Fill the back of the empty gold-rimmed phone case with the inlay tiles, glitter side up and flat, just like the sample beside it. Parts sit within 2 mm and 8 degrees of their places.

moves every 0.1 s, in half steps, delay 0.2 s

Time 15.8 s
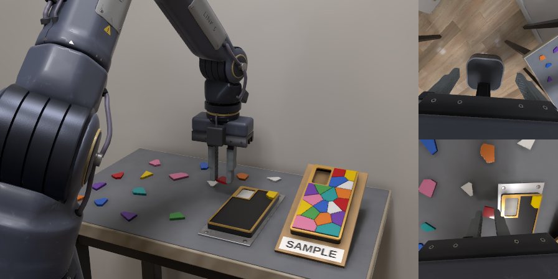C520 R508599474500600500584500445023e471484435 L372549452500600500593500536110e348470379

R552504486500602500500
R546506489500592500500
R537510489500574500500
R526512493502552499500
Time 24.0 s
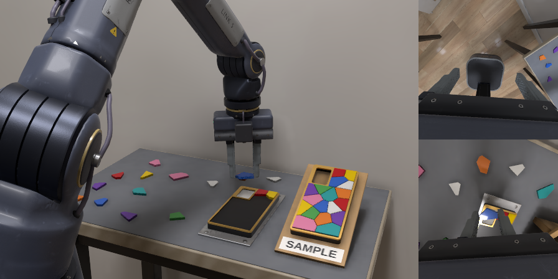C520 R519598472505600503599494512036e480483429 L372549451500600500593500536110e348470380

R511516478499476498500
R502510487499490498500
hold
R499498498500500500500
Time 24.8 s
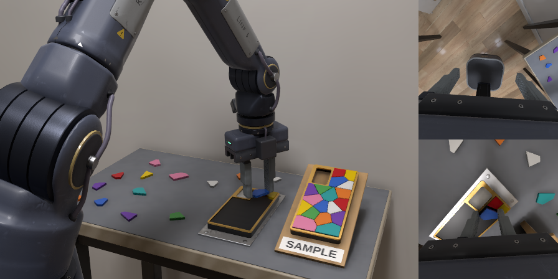C520 R523602465507600503591493540036e484483427 L372549452500600500593500536110e348470380

R498500496
R500506496
R500510496
R499506498
R497502499
R498500501
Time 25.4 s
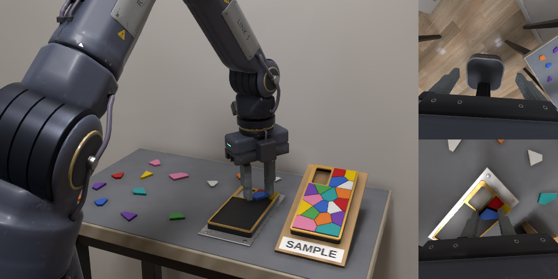C520 R523603465506600503591493540036e484484428 L372549452500600500593500536110e348470380

R498500501
hold
hold
hold
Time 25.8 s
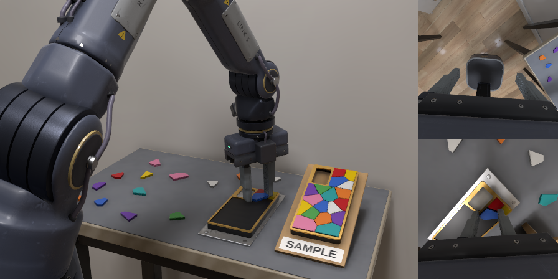C520 R523604465506600503591493540036e484484429 L372549452500600500593500536110e348470380

hold
hold
R498498501
R496498502
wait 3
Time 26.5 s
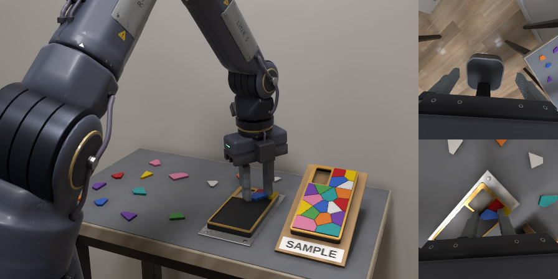C520 R523604466507600503591493540036e484484429 L372549452500600500593500536110e349470380

hold
hold
R499498498500500500514
R499498498500500500505
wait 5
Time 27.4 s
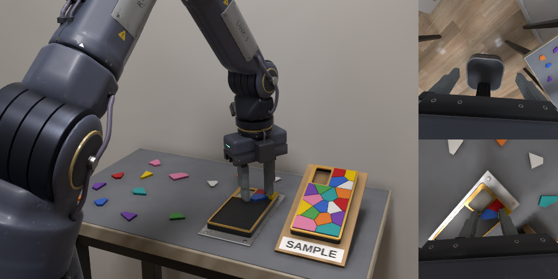C520 R522604466506600503591493540041e484484429 L372549452500600500593500536110e348470380

hold
R501490497
R502482499500498500491
R507474512500494500500
R512474532499490503500
R523480560497482504500
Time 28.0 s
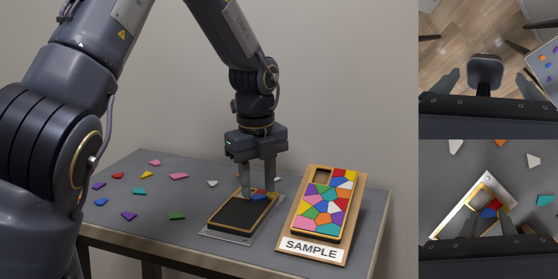C520 R523601466506600503590493542041e484483428 L372549451500600500593500536110e348470380

R532488578497474504500
R534500586497472504500
R534510582498474505500e523570551
R528522571498476505500
